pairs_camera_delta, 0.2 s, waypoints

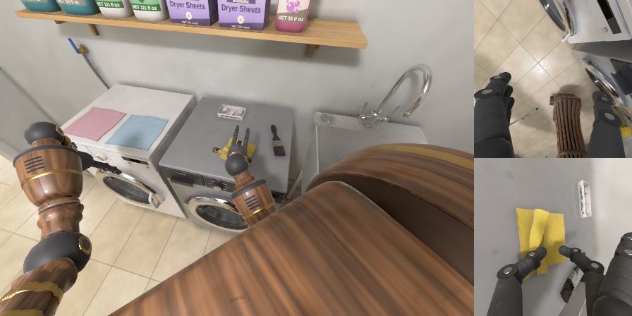R -1 -32 803, 0 -24 97, 24 -94 -23, 19, tips 0 -19 145, 23 103 129, 0 17 147, -23 102 129. L -534 83 682, 0 62 78, 86 -40 32, 126, tips 0 76 145, 23 -74 147, 0 -74 147, -23 -74 147. Camera 675, 0 -62 -78

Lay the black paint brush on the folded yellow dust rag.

R: position x=+0 y=-5 z=-21 rotation rx=-4.2 ry=-1.9 rz=+0.8 grip=+12 thumb thumb_x=+0 thumb_y=-4 thumb_z=+0 index index_x=+0 index_y=+0 index_z=+0 middle middle_x=+0 middle_y=+5 middle_z=+0 ring ring_x=+0 ring_y=+0 ring_z=+0 | L: position x=+0 y=+0 z=+0
